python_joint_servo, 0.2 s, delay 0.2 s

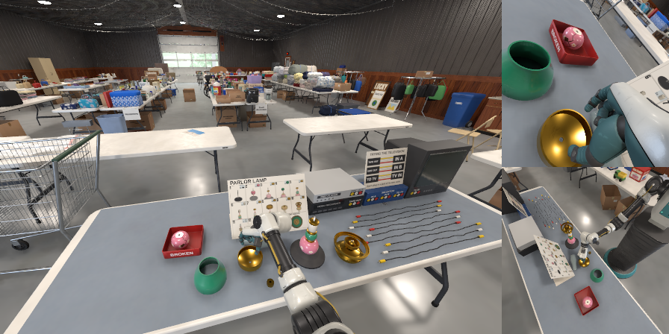R joints 30 12 73 35 -71 -34, 589 -255 849, 2 7 -100, 86 50 5, 38, tips 15 10 124, 15 83 125, 6 44 74, -10 40 66, -22 39 60. Torso joints 399. Base. Camera 82 -40 1530, 81 -35 -47, -40 -92 0
arm.servo_j([0.526, 0.208, 1.277, 0.604, -1.238, -0.595])
arm.gripper.move(0.038)
arm.move_thumb(0.015, 0.010, 0.124)
arm.move_index(0.015, 0.083, 0.125)
arm.move_middle(0.006, 0.044, 0.074)
arm.move_ring(-0.010, 0.040, 0.066)
arm.move_little(-0.022, 0.039, 0.060)
torso.move(0.399)
base.move(0.000, 0.000, 0.000)

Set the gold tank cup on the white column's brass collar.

arm.servo_j([0.571, 0.184, 1.117, 0.597, -1.205, -0.778])
arm.gripper.move(0.039)
arm.move_index(0.015, 0.084, 0.125)
arm.move_little(-0.021, 0.039, 0.060)
